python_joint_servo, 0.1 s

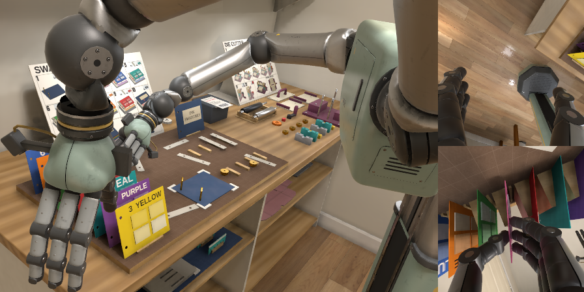R joints 78 42 -107 84 -7 24 -1, 651 -46 106, 27 85 -45, -85 43 31, 0, tips 0 -9 144, 23 7 146, 0 7 146, -23 6 146. L joints -25 140 13 107 -54 36 -133, 495 404 269, 0 0 -100, 0 -100 0, 126, tips 0 76 145, 23 -74 147, 0 -74 147, -23 -74 147. Torso joints 734. Base. Camera 307 786 610, 9 -90 -43, -98 -16 14
right.servo_j([1.355, 0.737, -1.869, 1.465, -0.117, 0.418, -0.017])
right.gripper.move(0.000)
right.move_thumb(0.000, -0.009, 0.144)
right.move_index(0.023, 0.007, 0.146)
right.move_middle(0.000, 0.007, 0.146)
right.move_ring(-0.023, 0.006, 0.146)
left.servo_j([-0.436, 2.451, 0.220, 1.870, -0.937, 0.622, -2.329])
left.gripper.move(0.126)
left.move_thumb(0.000, 0.076, 0.145)
left.move_index(0.023, -0.074, 0.147)
left.move_middle(0.000, -0.074, 0.147)
left.move_ring(-0.023, -0.074, 0.147)
torso.move(0.734)
base.move(0.000, 0.000, 0.000)

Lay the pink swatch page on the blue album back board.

right.servo_j([1.424, 0.845, -1.911, 1.550, -0.121, 0.453, -0.009])
right.move_thumb(0.000, 0.004, 0.138)
right.move_index(0.023, 0.000, 0.143)
right.move_middle(0.000, 0.001, 0.144)
right.move_ring(-0.023, 0.000, 0.143)
left.servo_j([-0.428, 2.453, 0.220, 1.870, -0.942, 0.629, -2.331])
torso.move(0.731)
